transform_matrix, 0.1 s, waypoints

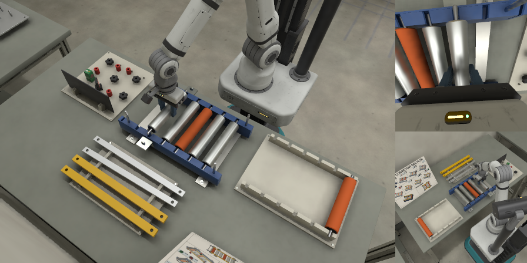R 444 -154 899, 0 0 -100, 3 -100 0, 37. Base. Camera 911 269 1722, -46 -29 -84, -56 83 2
matrix: 1.000 0.028 0.005 0.444 0.028 -1.000 -0.002 -0.154 0.004 0.002 -1.000 0.899; gripper: 0.037
base: 0.000 0.000 0.000

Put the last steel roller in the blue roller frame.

matrix: 1.000 0.024 0.001 0.444 0.024 -1.000 0.003 -0.154 0.001 -0.003 -1.000 0.899; gripper: 0.027
base: 0.000 0.000 0.001
